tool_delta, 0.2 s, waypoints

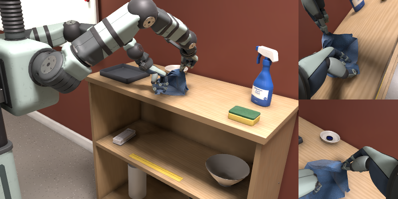R 148 382 1232, -31 90 30, 69 0 73, 0, tips 12 32 106, 14 43 105, 5 37 54, -8 35 48. L 52 469 1196, 8 98 -17, -91 0 -41, 15, tips 13 -19 105, 13 -57 105, 6 -36 62, -8 -34 55. Camera 1361, 0 39 92, 100 -1 0

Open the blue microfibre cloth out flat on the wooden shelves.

R500500500500500500501t501514496i502489496m500500500r500500500 L499501504500500500485t501488497i502512497m500500497r500500498
